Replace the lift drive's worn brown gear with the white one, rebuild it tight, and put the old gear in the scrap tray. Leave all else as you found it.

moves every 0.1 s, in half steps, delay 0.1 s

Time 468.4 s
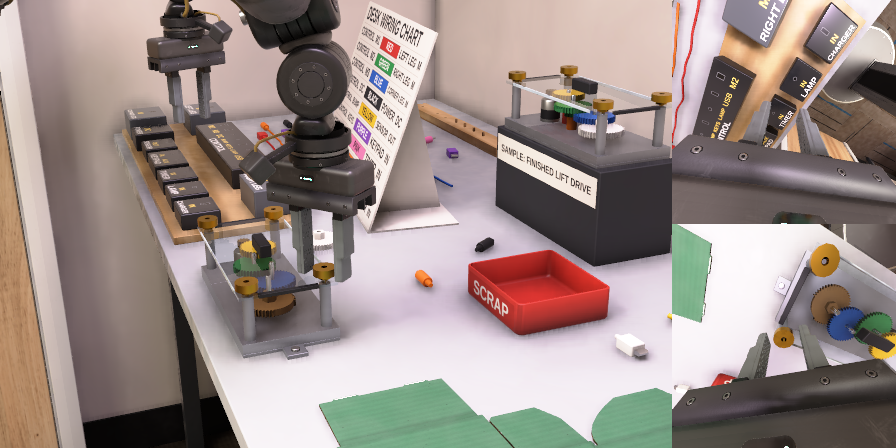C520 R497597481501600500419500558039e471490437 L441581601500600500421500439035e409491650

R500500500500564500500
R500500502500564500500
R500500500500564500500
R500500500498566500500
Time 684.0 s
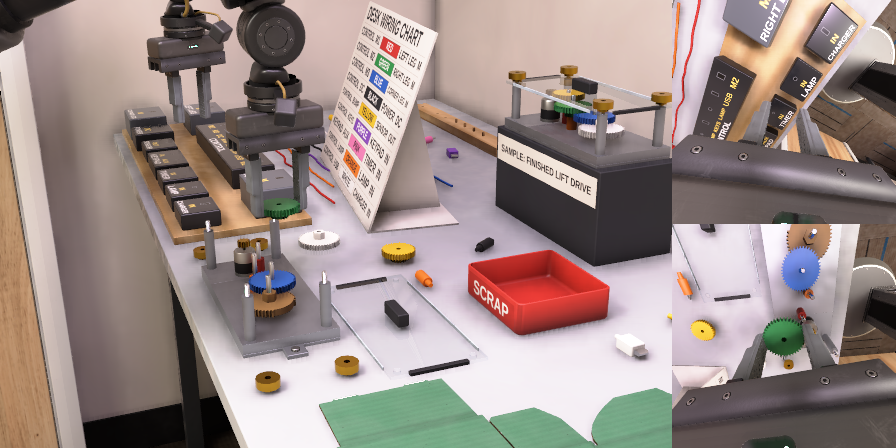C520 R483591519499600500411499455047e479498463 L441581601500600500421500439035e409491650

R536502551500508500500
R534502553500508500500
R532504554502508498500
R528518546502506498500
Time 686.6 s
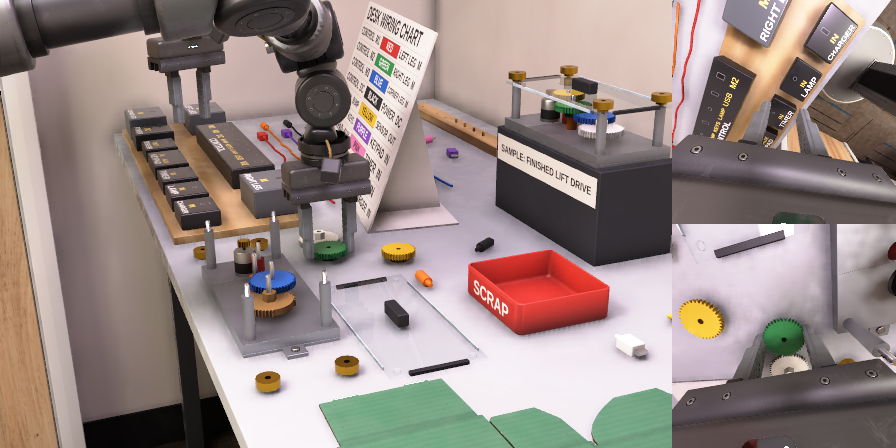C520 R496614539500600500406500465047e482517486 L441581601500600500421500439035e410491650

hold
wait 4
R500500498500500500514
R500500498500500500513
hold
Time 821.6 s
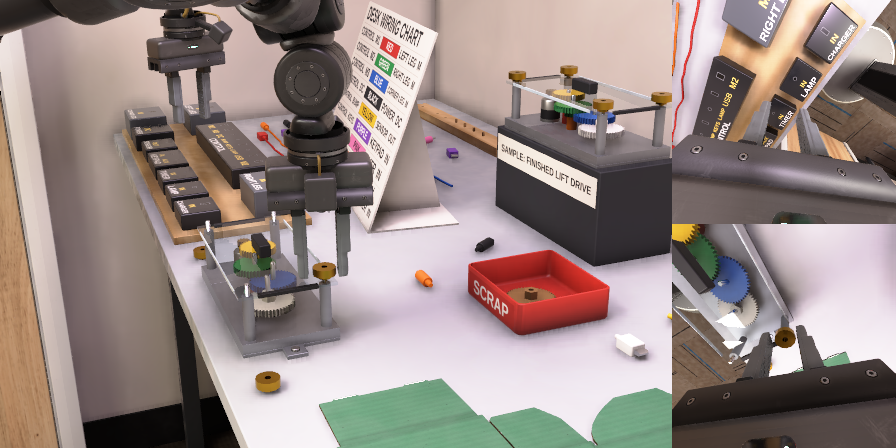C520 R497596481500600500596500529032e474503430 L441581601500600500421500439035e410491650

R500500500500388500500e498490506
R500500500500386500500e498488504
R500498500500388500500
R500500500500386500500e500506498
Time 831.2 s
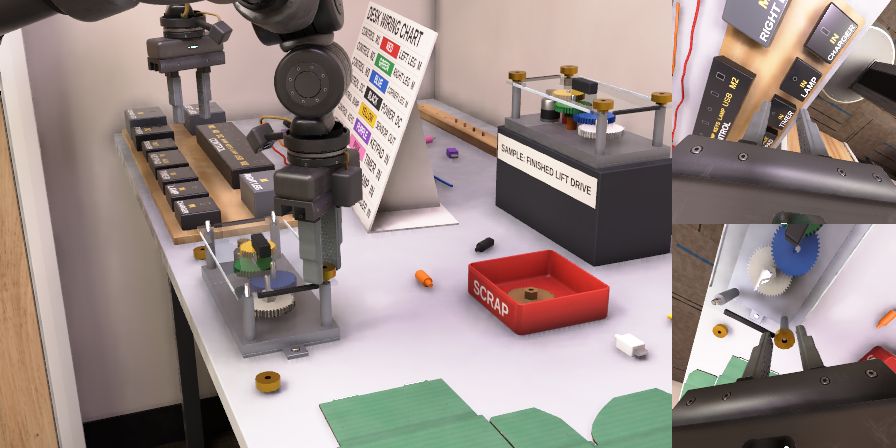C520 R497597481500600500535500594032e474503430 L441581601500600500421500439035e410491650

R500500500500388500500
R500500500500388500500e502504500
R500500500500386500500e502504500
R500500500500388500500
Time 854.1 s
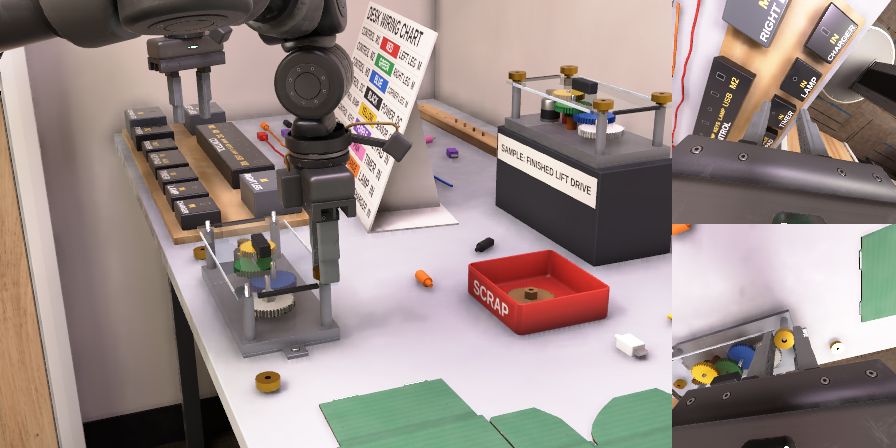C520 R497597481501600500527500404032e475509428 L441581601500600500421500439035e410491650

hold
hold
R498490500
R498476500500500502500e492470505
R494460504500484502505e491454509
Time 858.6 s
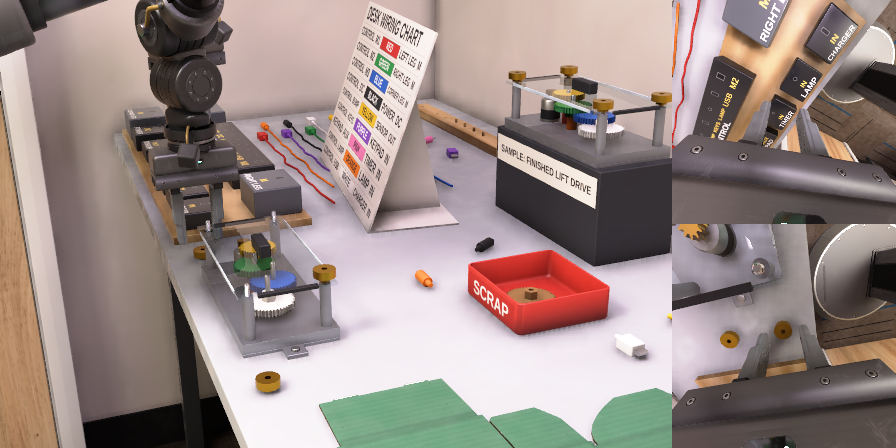C520 R451610542500600500406500465038e476505498 L441581601500600500421500439035e410491650

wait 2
R500502500
R500506502
R502512502
R502516502
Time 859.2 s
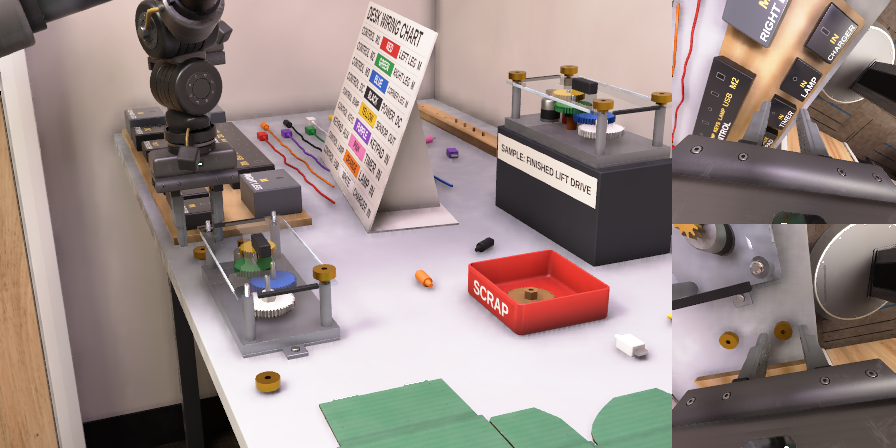C520 R451610543500600500406500465038e476506499 L441581601500600500421500439035e410491650

R502518500
R500518500
R500514500
R500510500
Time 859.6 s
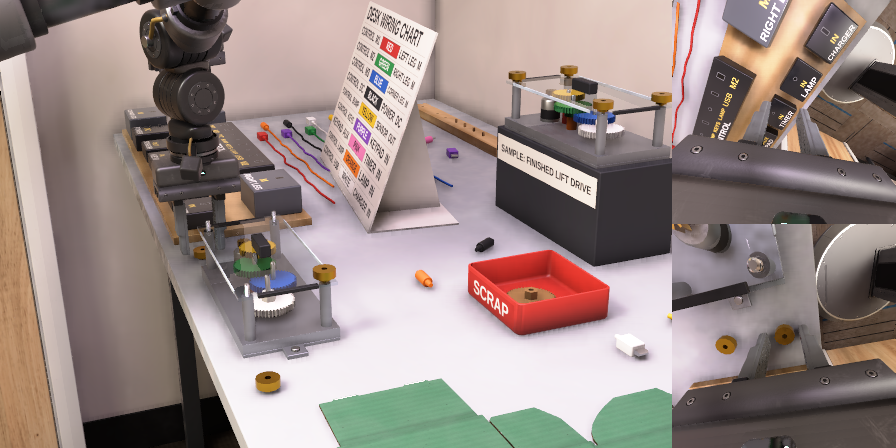C520 R452614543500600500406500465038e476509499 L441581601500600500421500439035e410491650

hold
hold
R500500500500500500495
hold
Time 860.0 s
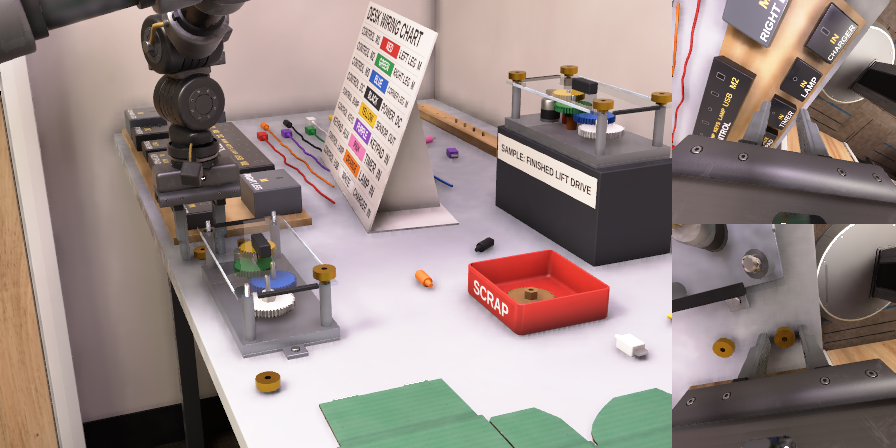C520 R452615543500600500406500465038e476510500 L441581601500600500421500439035e410491650

hold
R498500500500500500495
hold
R500500498500500500495
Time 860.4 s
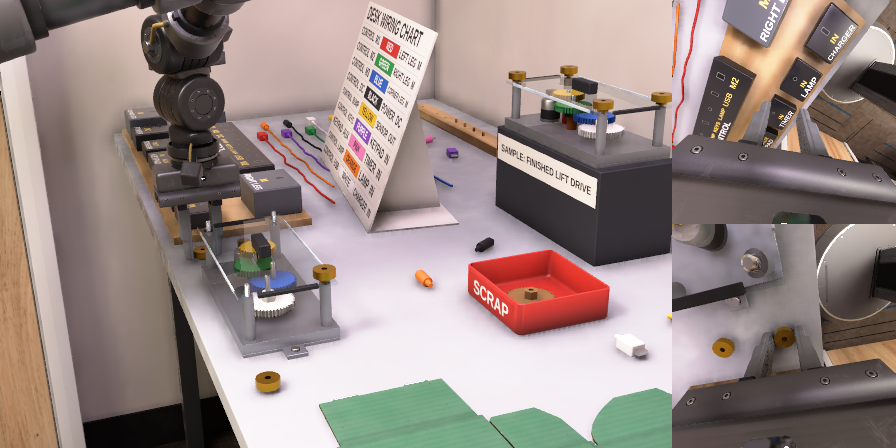C520 R452615543500600500406500465029e476510500 L441581601500600500421500439035e410491650

hold
R500500500500500500495
hold
hold
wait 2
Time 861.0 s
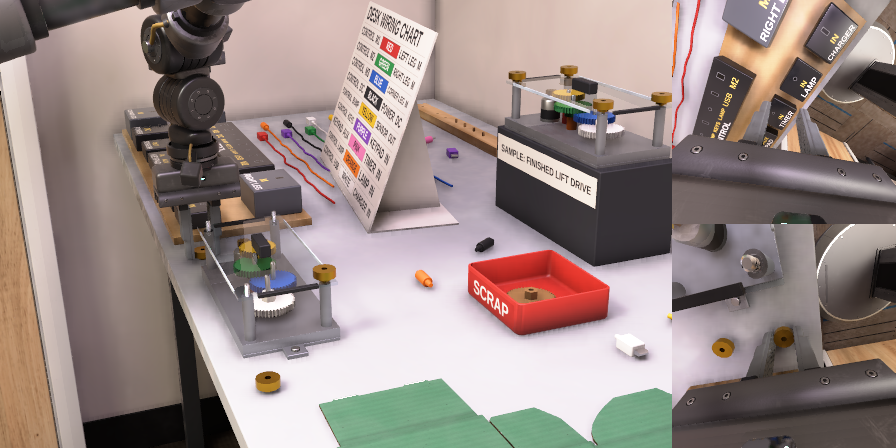C520 R452615543500600500406500465025e476510500 L441581601500600500421500439035e410491650

R500490498
R500478498
R500466498
R500458498500498500500
R500458498500488500500e489458493
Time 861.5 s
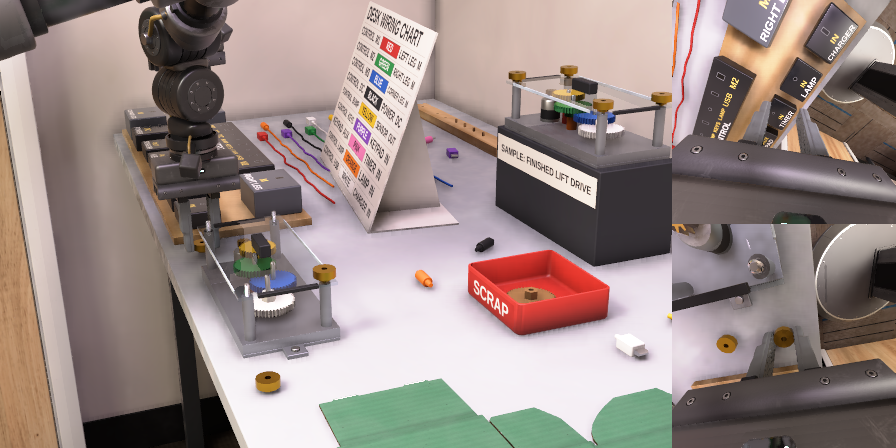C520 R452610543500600500406500465025e476505498 L441581601500600500421500439035e410491650

R500460500500476500500e487458493
R498462500498468500500
R498460500498466500505
R498460500500466500500
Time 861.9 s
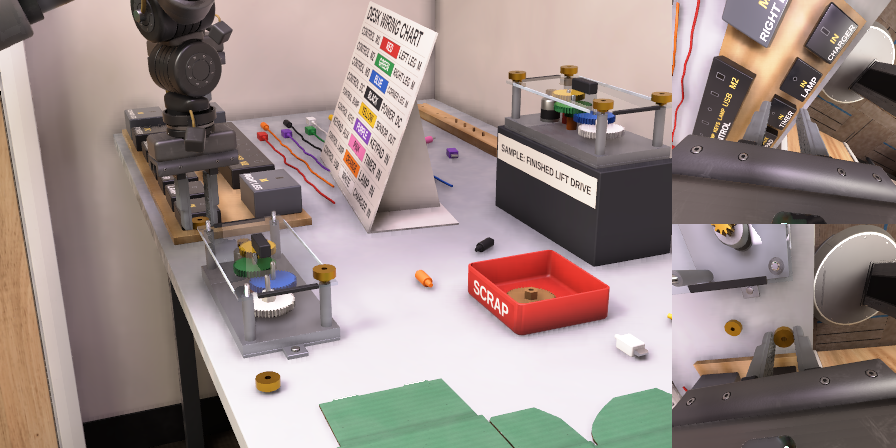C520 R452603542500600500412500452025e474499497 L441581601500600500421500439035e410491650

R500462498500466500500
R502464494500466500500
R503466492500468502500
R503466488500468502500
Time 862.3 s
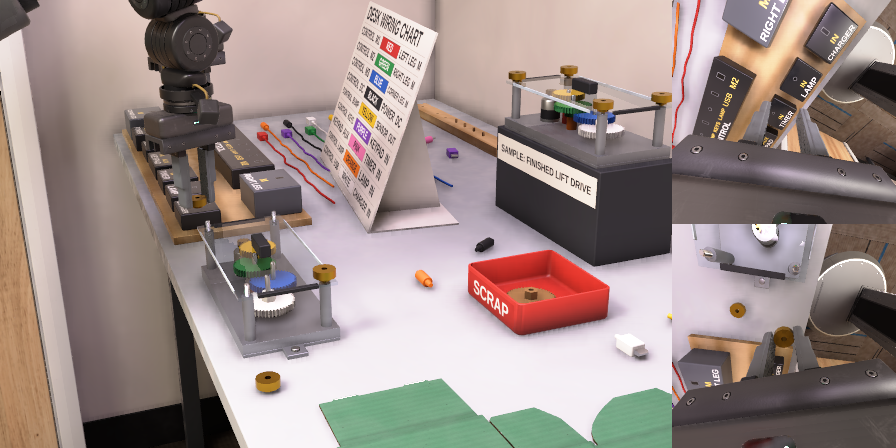C520 R452595542500600500427500432025e472492494 L441581601500600500421500439035e410491650

R503468486500466500500
R505474484500466500500
R507482481500466500500
R506490479500468500500
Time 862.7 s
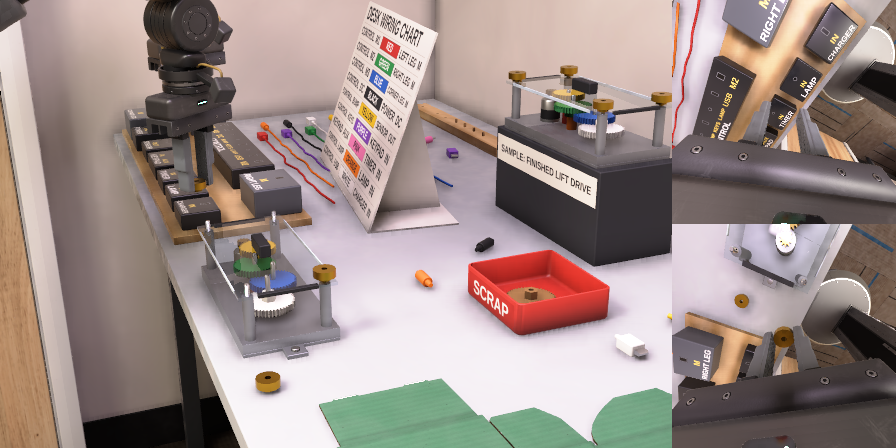C520 R453588539500600500448500415025e471486488 L441581601500600500421500439035e410491650

R508494477500468500500
R508498477500468500500
R508498477500466500500e499490482
R506498477498466500500
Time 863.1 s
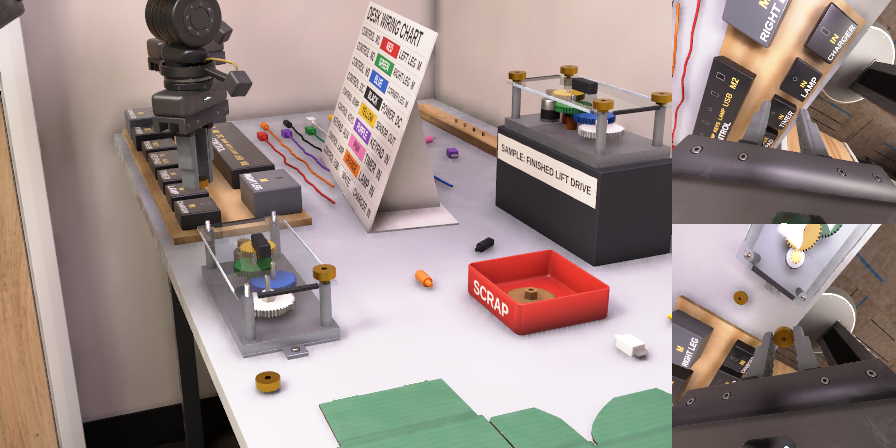C520 R454587535500600500466500406025e472485484 L441581601500600500421500439035e410491650

R504496480498466500500
R504496480500466500500
R506498477500466500500
R506500477500470500500
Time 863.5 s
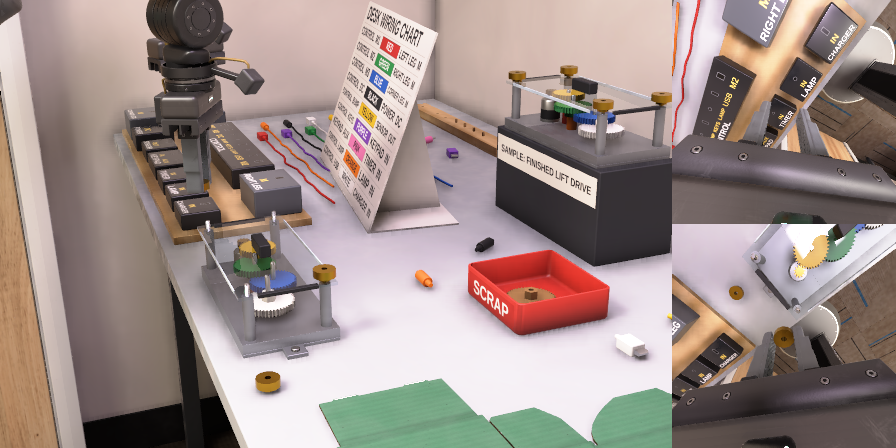C520 R455587531500600500491500400025e471484481 L441581601500600500421500439035e410491650

R508502477500474500500
R508504477500484500500
R504506478
R503504486500498500500
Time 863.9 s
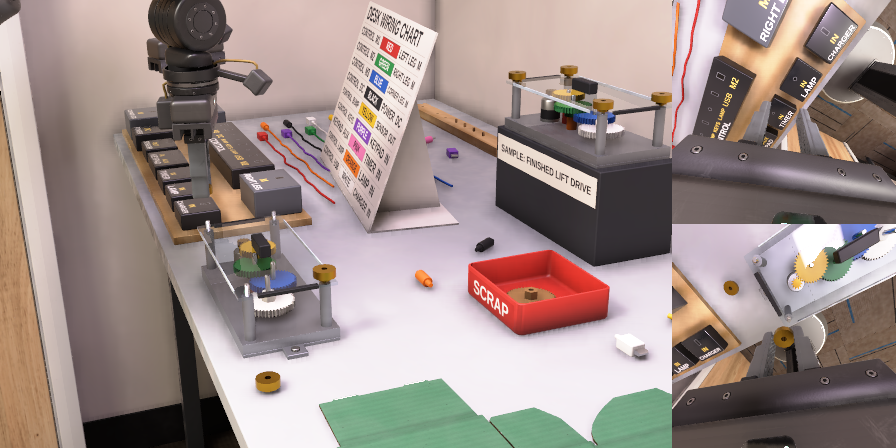C520 R457587526500600500509500400025e472484476 L441581601500600500421500439035e410491650

R502500494
hold
hold
hold
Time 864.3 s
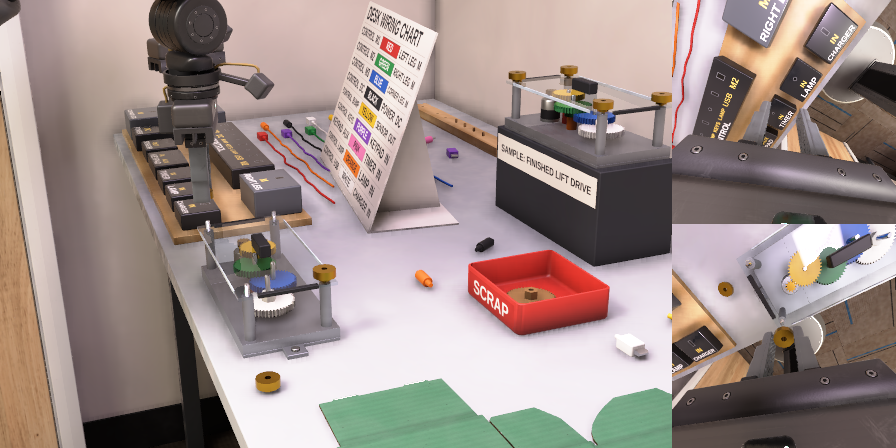C520 R457588524500600500510500400025e473484474 L441581601500600500421500439035e410491650

hold
R500502502
R502506504
R502510504
R502510502
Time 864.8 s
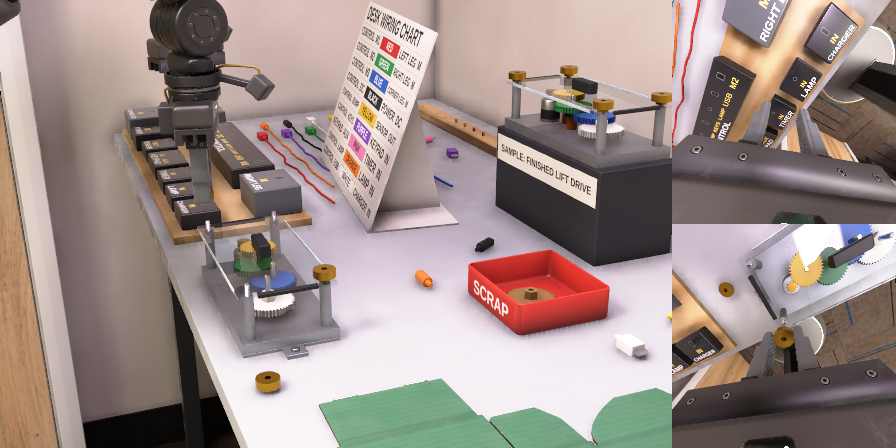C520 R457588524500600500510500400025e473485475 L441581601500600500421500439035e410491650

R500510500
R500512500
R498512500
R500512500
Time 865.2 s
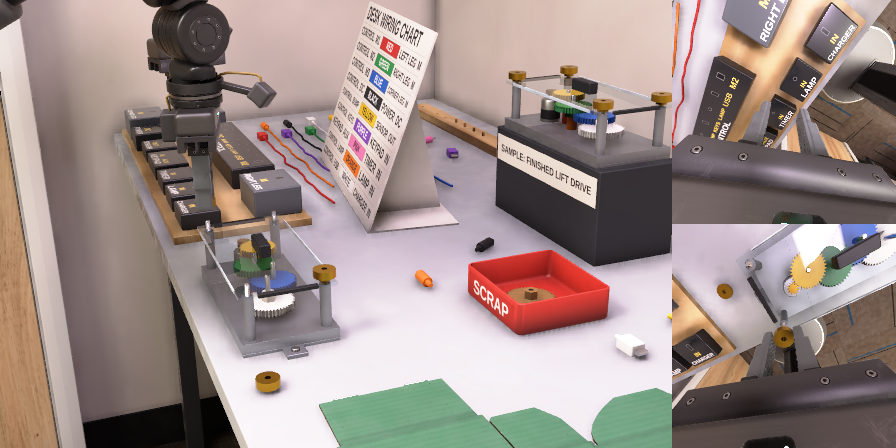C520 R458591525500600500510500400025e474487476 L441581601500600500421500439035e410491650

R500512500
R500512500
R498510500
R500508500
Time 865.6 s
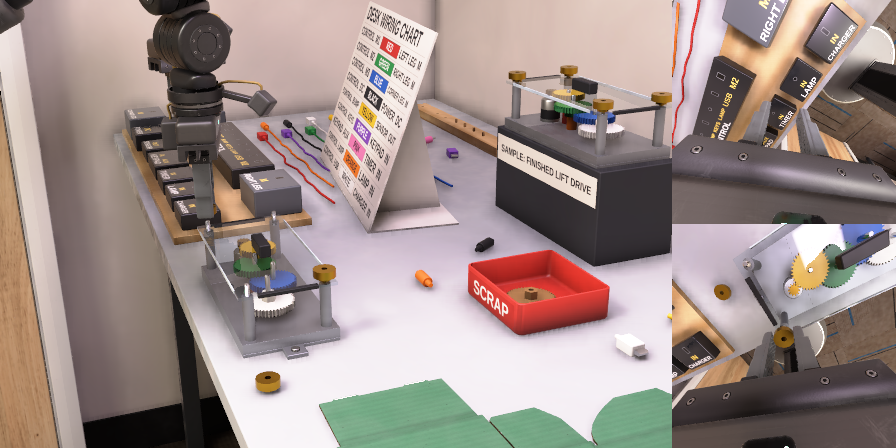C520 R458593525500600500510500400025e475489476 L441581601500600500421500439035e410491650

R500506500
R502506498
R500508498
R500508500
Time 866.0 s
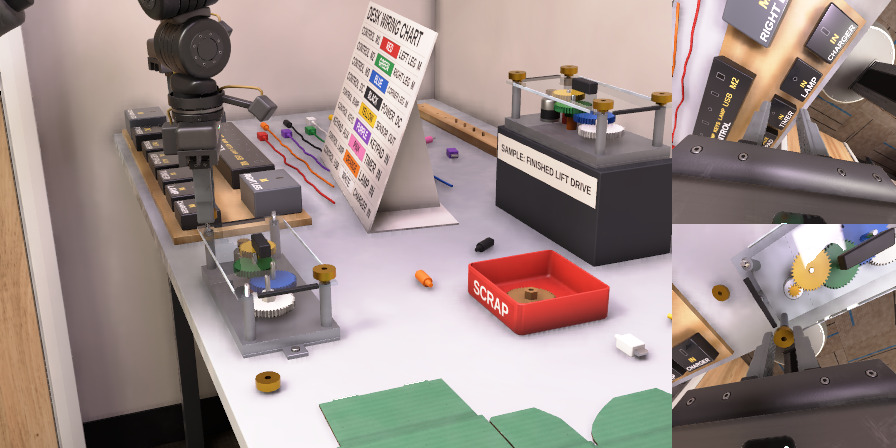C520 R458595524500600500510500400025e475490477 L441581601500600500421500439035e410491650

R500508500
R500506500
R500506500
R500500500
hold
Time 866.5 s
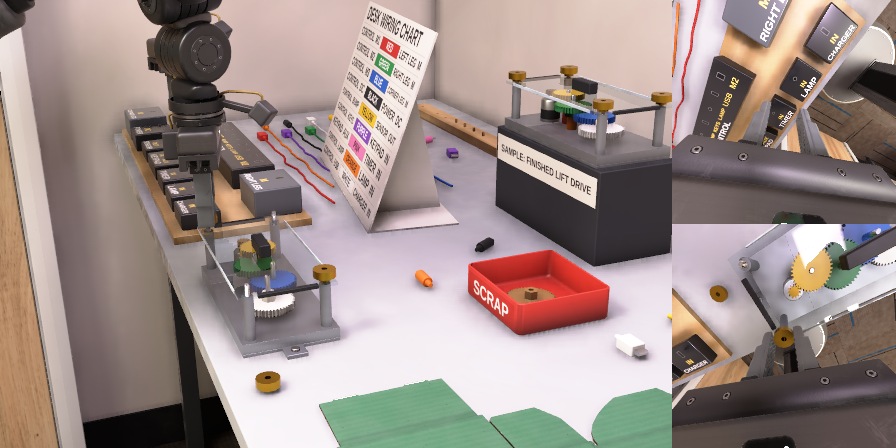C520 R458596524500600500510500400025e476491477 L441581601500600500421500439035e410491650

hold
hold
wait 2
R500500502500508500506
R500500502500530500500
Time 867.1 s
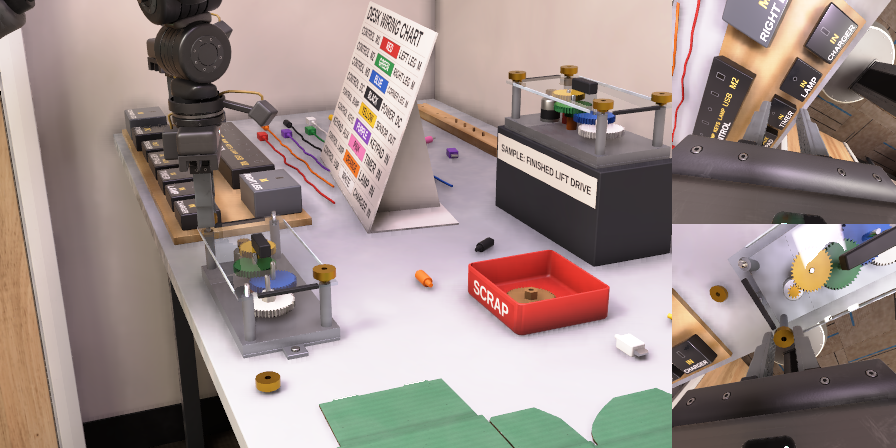C520 R458596524500600500510500400025e476491477 L441581601500600500421500439035e410491650

R500502502500554500500
R500502502500578500500
R500502500500596500500
R500502500500606500500
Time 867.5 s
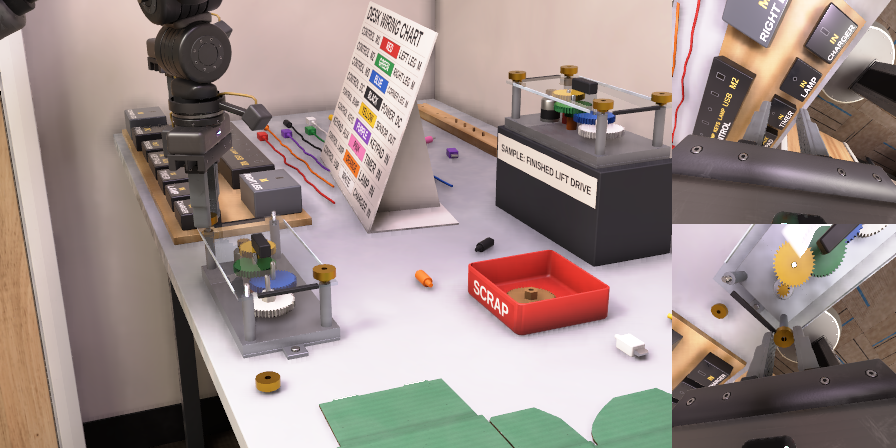C520 R458596524500600500476500403025e476492477 L441581601500600500421500439035e410491650

R500502500500606500500
R500502500500606498500
R500502500500604498500
R500502500500602500500
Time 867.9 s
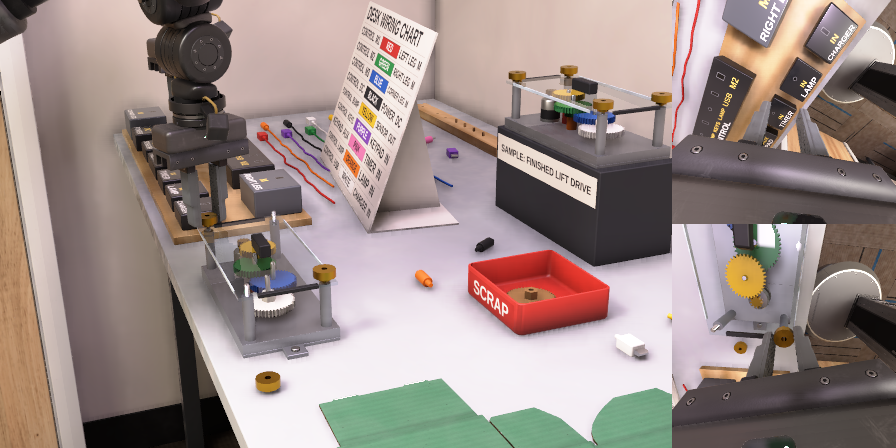C520 R458596524500600500416500446025e477494476 L441581601500600500421500439035e410491650

R500502500500604500500
R498502500500606500500
R498502500500606500500
R498502500500606500500
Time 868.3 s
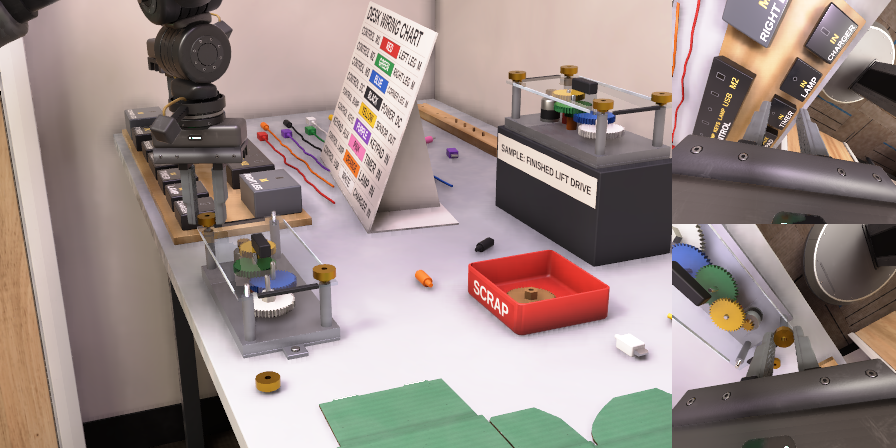C520 R458596524500600500401500516025e478496476 L441581601500600500421500439035e410491650

R498502500500606500500
R498502500500604500500
R498502500500604500500
R498502500500604500500
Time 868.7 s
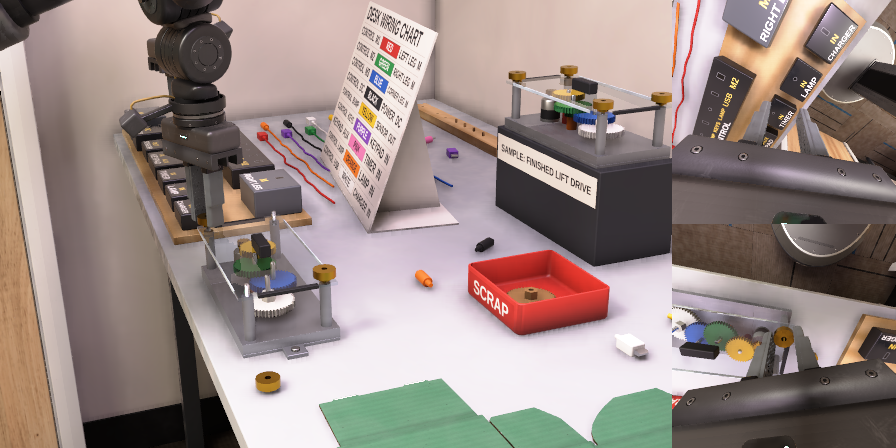C520 R458596524500600500446500584025e479499475 L441581601500600500421500439035e410491650

R498502500500606500500
R498502500500606500500
R498502500500606500500
R498502500500604500500
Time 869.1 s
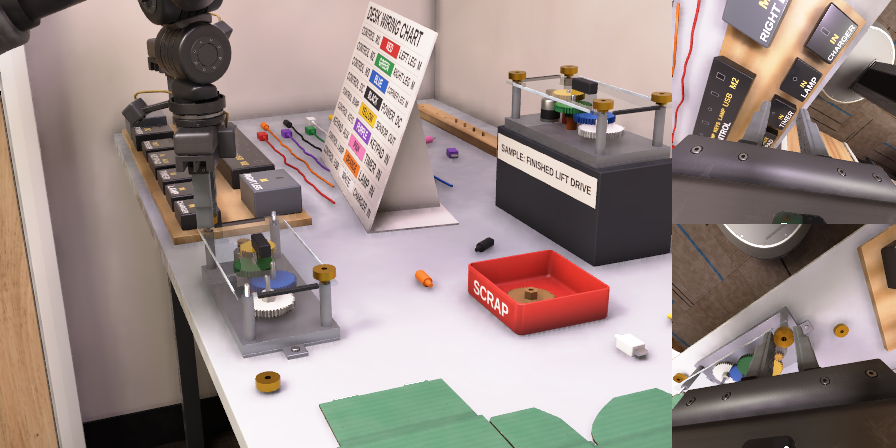C520 R458596524500600500518500598025e480500474 L441581601500600500421500439035e410491650

R498502500500604500500
R498500500500604500500
R498502500500604500500
R498502500500604500500
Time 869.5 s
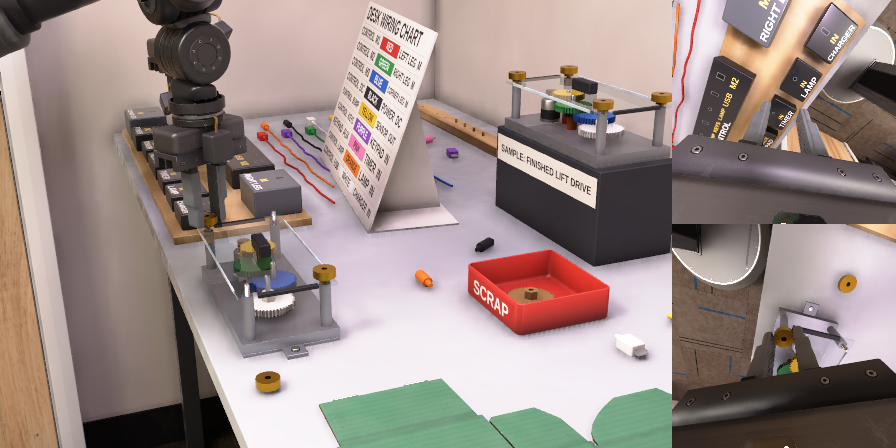C520 R458596524500600500574500568025e480502474 L441581601500600500421500439035e410491650

R498502500500606500500
R498502500500606502500
R498502500502598502500
R498502500502578500500
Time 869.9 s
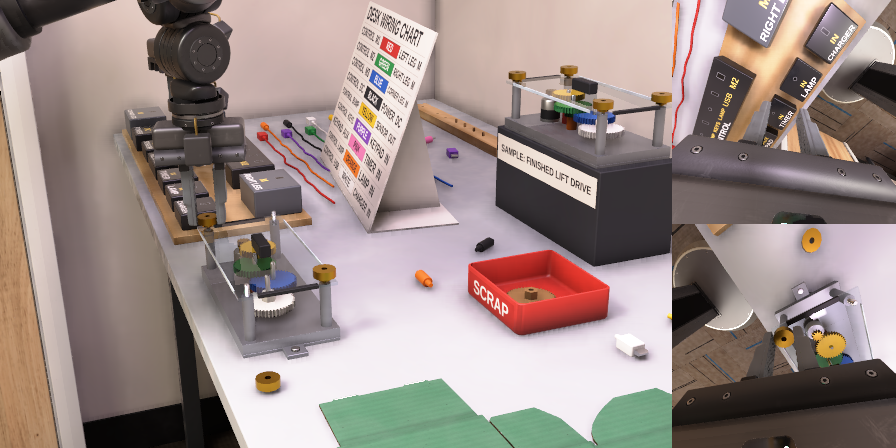C520 R458596524500600499600500499025e481503474 L441581601500600500421500439035e410491650

R498502498500556500500
R498502498500528500500
hold
hold
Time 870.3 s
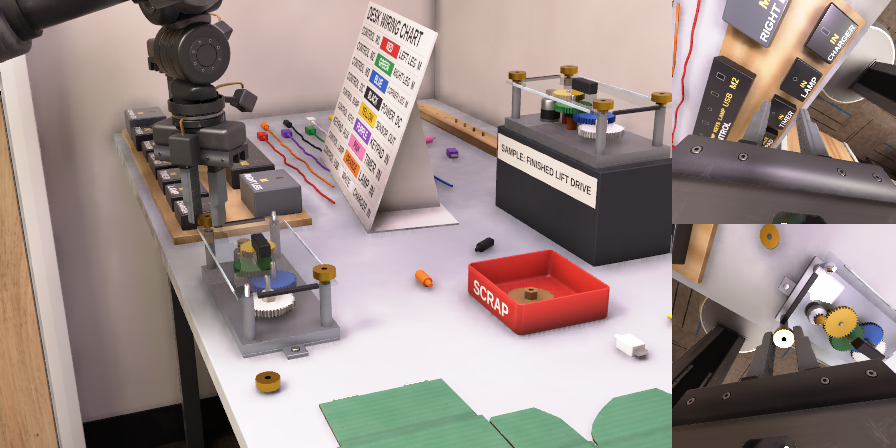C520 R458596524500600500591500459025e481505473 L441581601500600500421500439035e410491650

R500500500500500500500
hold
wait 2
R500500500500500500515
R500500500500500500507
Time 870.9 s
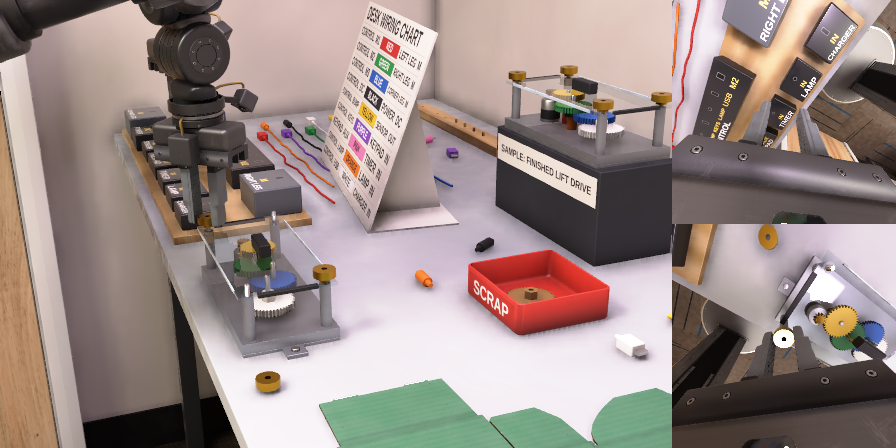C520 R458596524500600500591500458027e481505473 L441581601500600500421500439035e410491650

hold
R500500498500500500496
hold
R498500498500484500500e496488504
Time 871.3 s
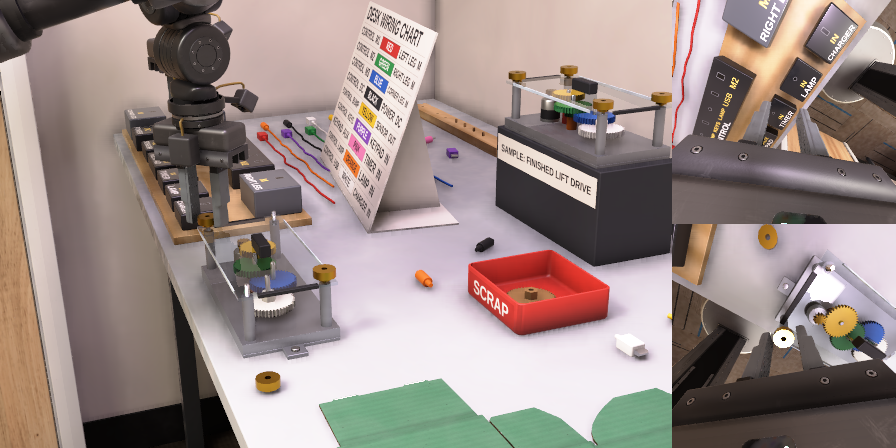C520 R458596524500600500591500458036e481505473 L441581601500600500421500439035e410491650

R498502500498462500496e491474509
R498500500498434500500e493478509
R500500500500410500500e496490502
R500498500500394500500e500494500
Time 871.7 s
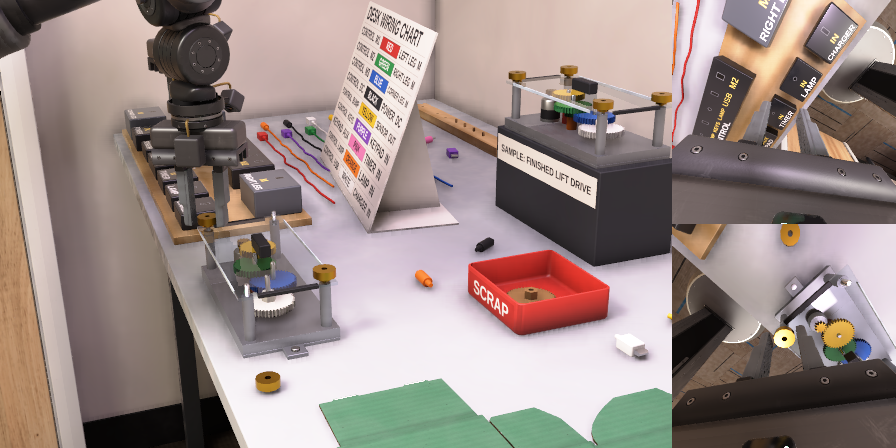C520 R458596524500600500600500500032e480501474 L441581601500600500421500439035e410491650

R500500498500388500500e498496500
R500500500500386500500e498496500
R500500500500386500500e498496500
R500498502500388500500e498496502
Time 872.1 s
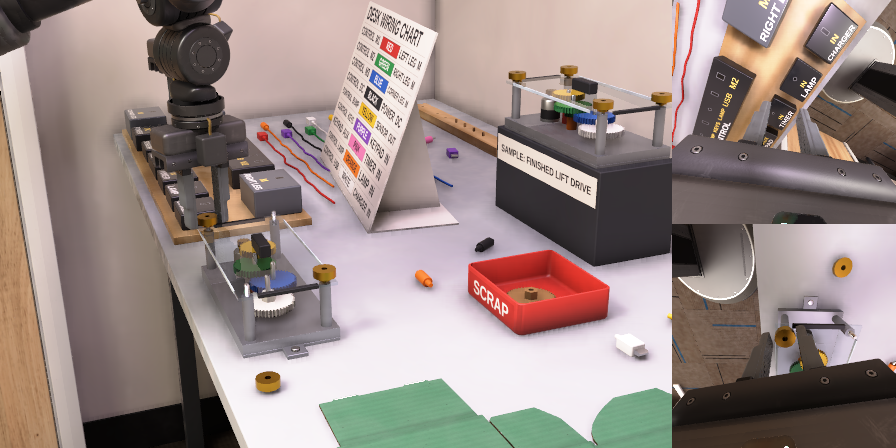C520 R458597524500600500576500565032e480500474 L441581601500600500421500439035e410491650

R500498500500388500500e498496502
R500500500500388500500e498496502
R500500500500386500500e498496502
R500500500500388500500e498498502
